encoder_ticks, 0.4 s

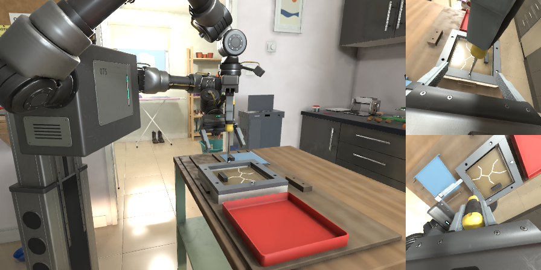R joints 136 -12 -123 91 -44 44 17, 466 58 1106, 0 0 -100, 2 -100 0, 33. L joints 85 46 -90 134 -38 -21 99, 456 71 1006, 33 -72 -62, -91 -41 0, 110. Torso joints 730. Base. Camera 474 -670 1216, -12 97 -23, 99 12 0
3599,1912,649,3084,1551,2554,2242,33,3010,2575,1019,3576,1615,1806,3179,110,730,0,0,2048

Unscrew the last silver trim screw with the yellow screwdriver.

3612,1904,623,3091,1591,2558,1619,0,3009,2575,1018,3575,1615,1806,3177,110,730,0,0,2048
